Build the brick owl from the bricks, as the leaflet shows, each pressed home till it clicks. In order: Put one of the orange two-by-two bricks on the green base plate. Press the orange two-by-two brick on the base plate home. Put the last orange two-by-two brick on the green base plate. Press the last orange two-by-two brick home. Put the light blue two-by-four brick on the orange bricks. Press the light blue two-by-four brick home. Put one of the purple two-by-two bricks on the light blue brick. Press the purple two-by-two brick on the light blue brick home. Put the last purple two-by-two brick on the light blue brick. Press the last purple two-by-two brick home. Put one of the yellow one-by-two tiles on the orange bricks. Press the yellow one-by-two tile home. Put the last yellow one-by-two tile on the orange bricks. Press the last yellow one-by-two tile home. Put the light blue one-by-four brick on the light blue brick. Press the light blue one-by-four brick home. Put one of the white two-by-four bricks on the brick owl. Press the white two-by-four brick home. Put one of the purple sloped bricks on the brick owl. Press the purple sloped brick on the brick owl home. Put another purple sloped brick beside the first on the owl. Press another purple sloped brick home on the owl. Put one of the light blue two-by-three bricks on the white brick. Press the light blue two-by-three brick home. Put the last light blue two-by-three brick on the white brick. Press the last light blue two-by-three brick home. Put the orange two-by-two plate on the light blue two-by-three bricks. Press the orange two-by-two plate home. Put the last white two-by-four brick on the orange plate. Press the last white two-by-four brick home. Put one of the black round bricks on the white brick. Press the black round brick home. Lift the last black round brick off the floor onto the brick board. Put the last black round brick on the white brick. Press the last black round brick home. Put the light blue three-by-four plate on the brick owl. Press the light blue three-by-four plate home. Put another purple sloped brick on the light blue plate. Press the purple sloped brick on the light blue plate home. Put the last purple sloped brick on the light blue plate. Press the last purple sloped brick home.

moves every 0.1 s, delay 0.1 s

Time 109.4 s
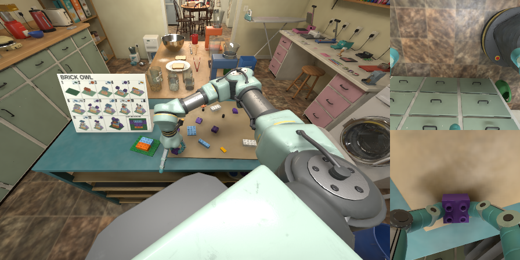C550 R474638329500600500561500421085t500481647i519512648m405555630e539563353 L364586245500600500585500553142t500582647i571459647m429459647e364547177 E468550

R501497500
R501495500
R501492500
R502488500
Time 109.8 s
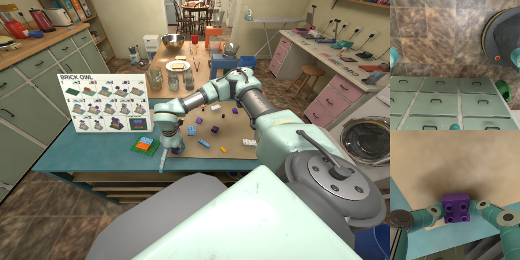C550 R474637329500600500561500421085t500482647i520511648m405555630e539563353 L364586245500600500585500553142t500582647i571459647m429459647e364547177 E468550

R502485500
R502481499
R501479499
R501478500
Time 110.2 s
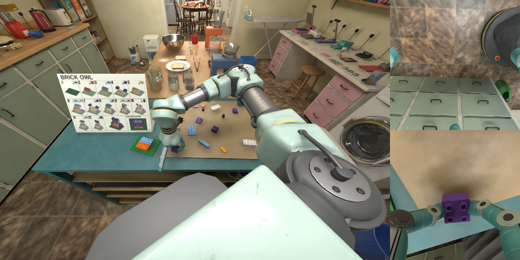C550 R475632329500600500561500421085t500482647i520511648m405555630e540560353 L364586244500600500585500553142t500582647i571459647m429459647e364547177 E468550

R501483500
hold
hold
hold
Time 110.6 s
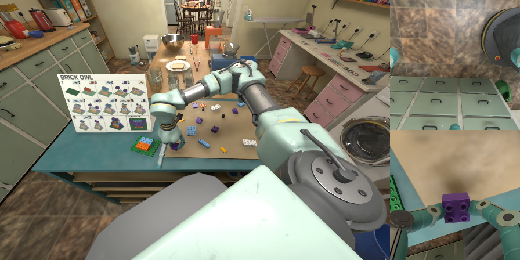C550 R475628329500600500561500421085t500482647i520511648m405555630e540557354 L364586245500600500585500553142t500582647i571459647m429459647e364547177 E468550

hold
R495497502500495500500
R489496504500489500500
R483496507500483499500
R480497508500480499500
